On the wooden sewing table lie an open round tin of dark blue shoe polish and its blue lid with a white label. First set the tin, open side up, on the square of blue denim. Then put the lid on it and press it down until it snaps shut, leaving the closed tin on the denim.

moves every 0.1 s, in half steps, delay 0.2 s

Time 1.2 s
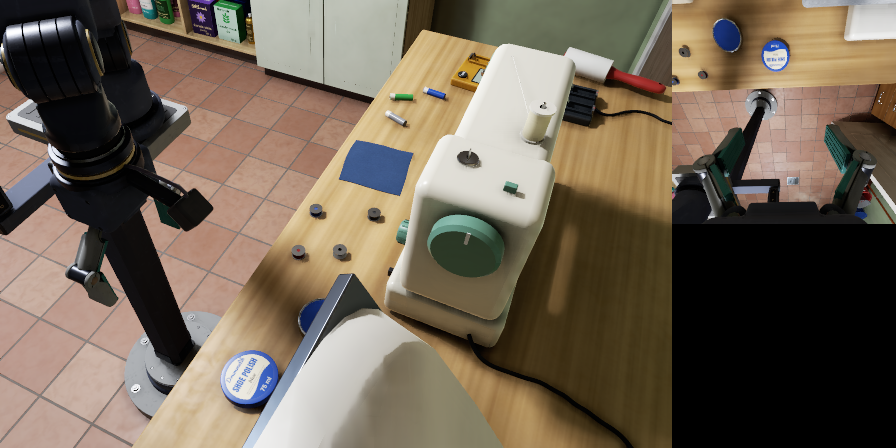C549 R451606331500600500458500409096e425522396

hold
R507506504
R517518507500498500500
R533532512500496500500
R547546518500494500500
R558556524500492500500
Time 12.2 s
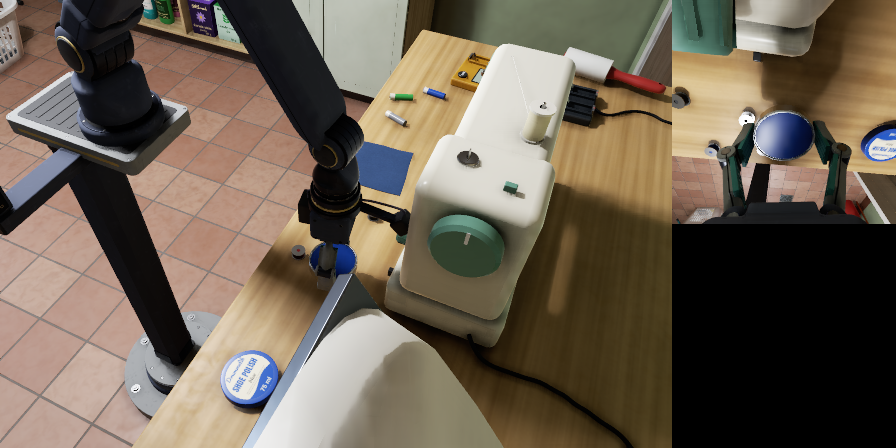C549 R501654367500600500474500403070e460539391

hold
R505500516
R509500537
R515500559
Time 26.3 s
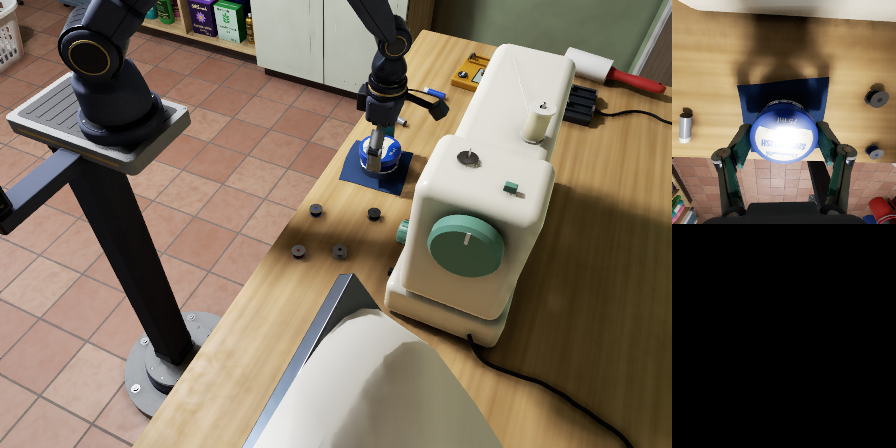C549 R522658434500600500466500406077e475544428

hold
hold
hold
R500516500
R500530500
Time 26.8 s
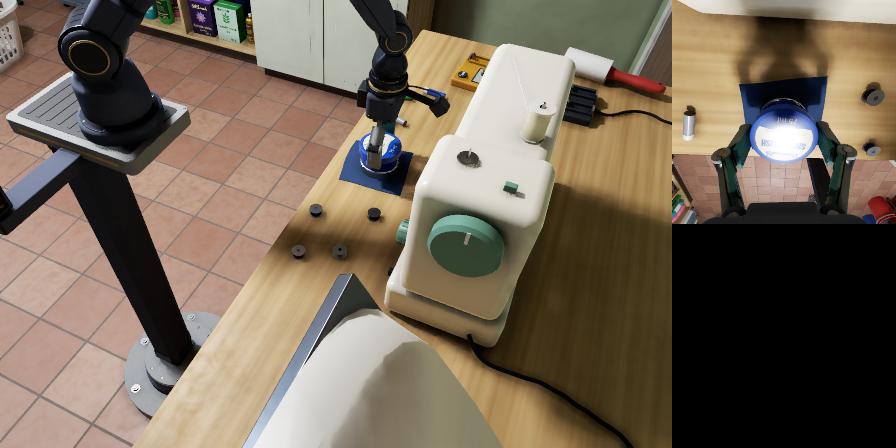C549 R522656434500600500466500406077e474543428

R500530500
R500524500
R500520500
R500518500
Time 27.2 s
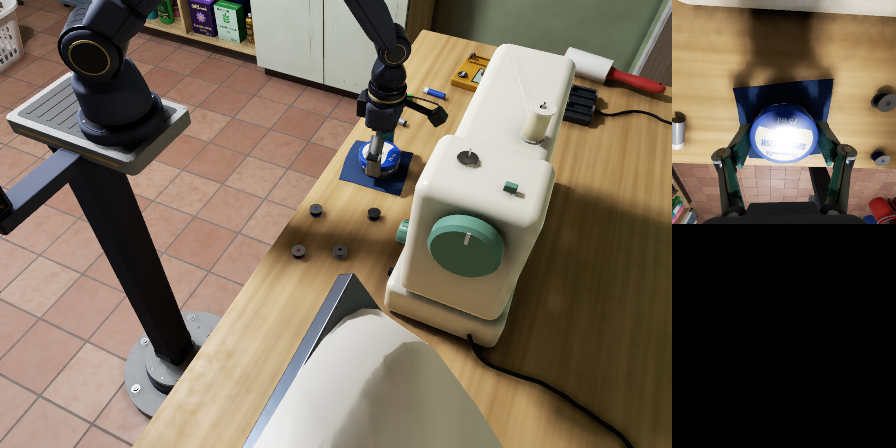C549 R522662434500600500466500406077e476546429

R500516500
R500514500
R500514500
hold
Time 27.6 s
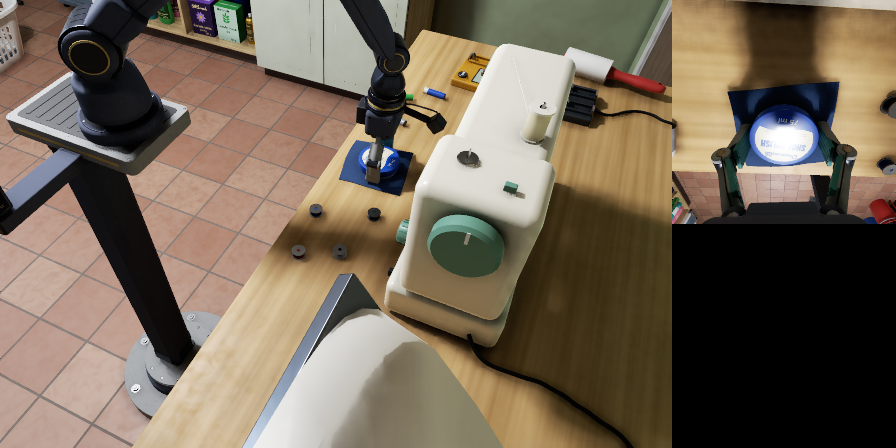C549 R523665434500600500466500406077e478548429

hold
R498498499
R498486499
R500476500
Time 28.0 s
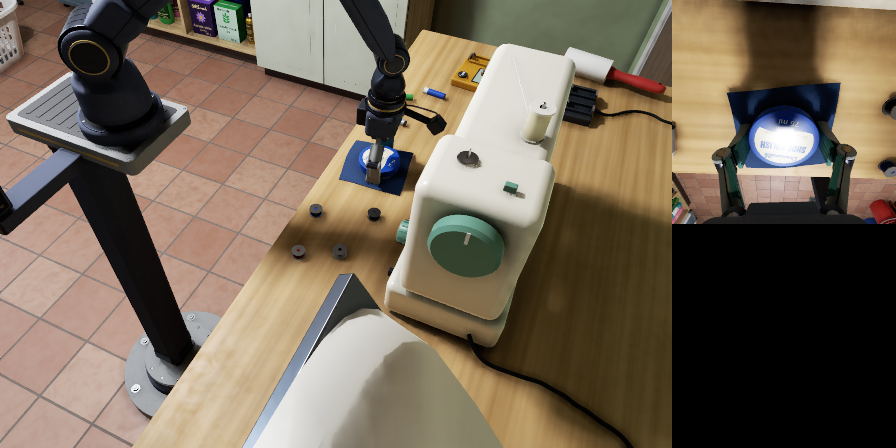C549 R523666434500600500466500406076e479549429

R500472500
R499474502
R500478500
R500486500
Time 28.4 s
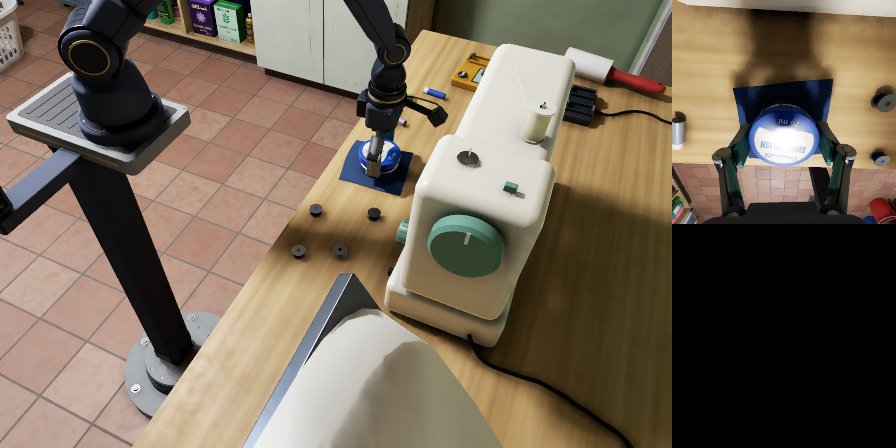C549 R522661434500600500466500406076e476546429

hold
hold
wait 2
R499490497
R496480491
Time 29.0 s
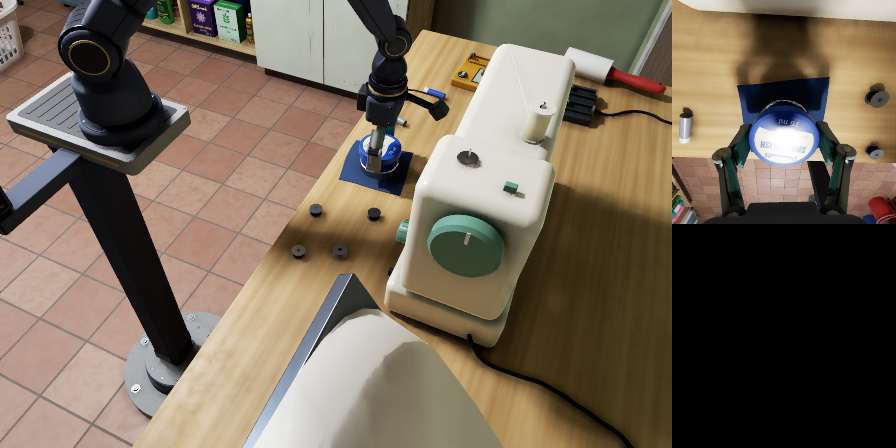C549 R522658434500600500466500406076e475544428

R490480476
R486486464
R486494467
R489498478
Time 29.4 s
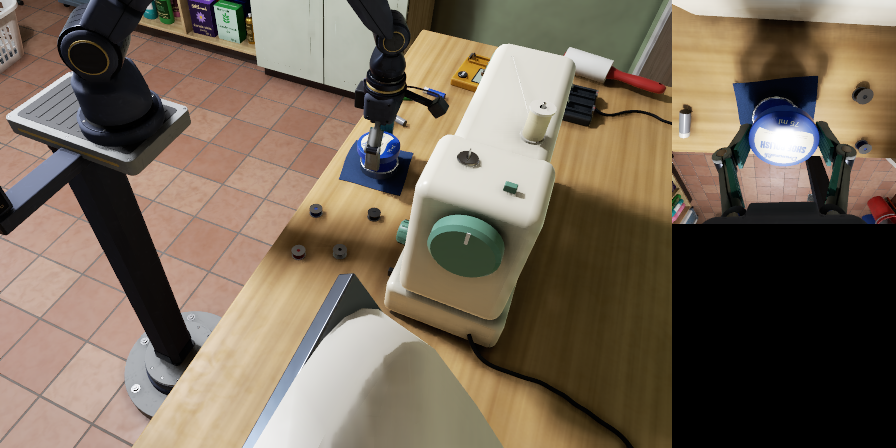C549 R521655431500600500466500406076e473542427

R495500488
hold
hold
R500500500
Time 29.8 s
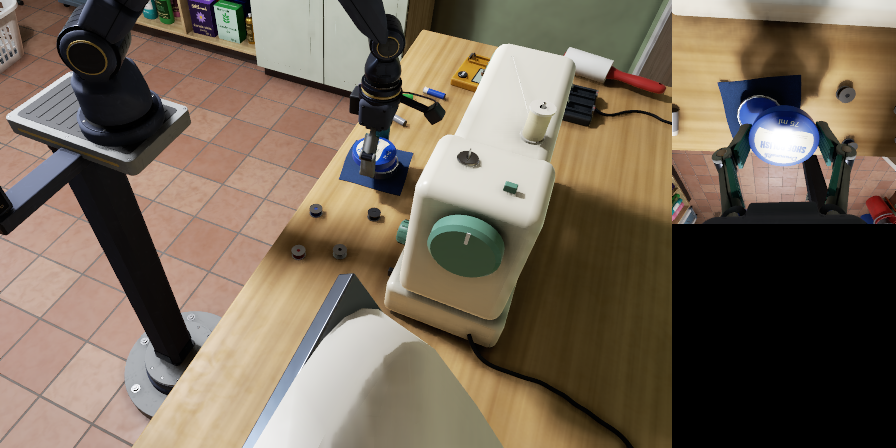C549 R519654426500600500466500406076e471540424

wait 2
R506508515
R513518530
R516532537
R514540533
R510536519
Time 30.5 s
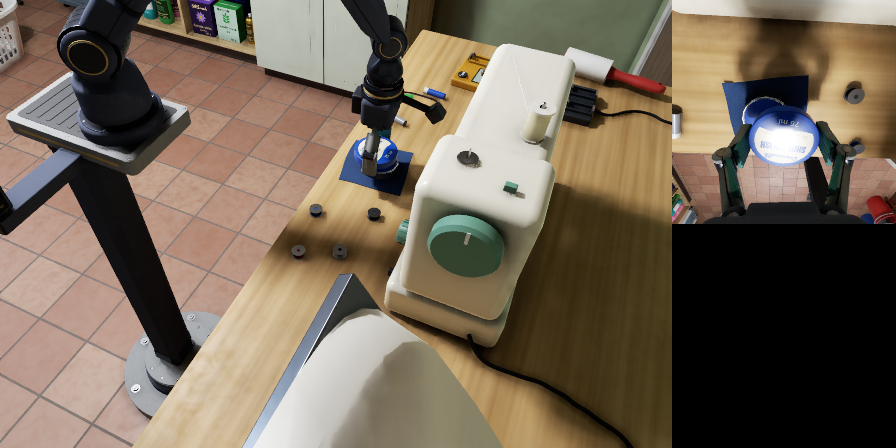C549 R520656429500600500466500406076e473542426

R503526506
R500520500
R500518500
R500510500
